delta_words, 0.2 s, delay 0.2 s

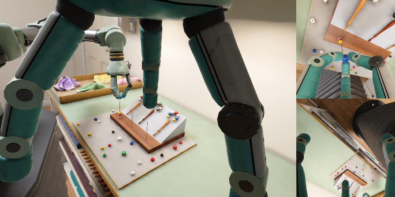R -3 88 116, 0 100 0, -79 0 62, 142, tips 0 -82 147, 71 41 147, -71 41 147. L -102 304 701, 10 99 -14, 99 -9 9, 11, tips 0 13 146, 12 -7 146, -12 -7 147. Base. Camera 448, 3 41 91, 100 -7 0

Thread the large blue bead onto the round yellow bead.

R right 0 tipaway 0 L left 2 down 9 away 4 cw 7 close 11t500497499i497502498m504502498 B500500500
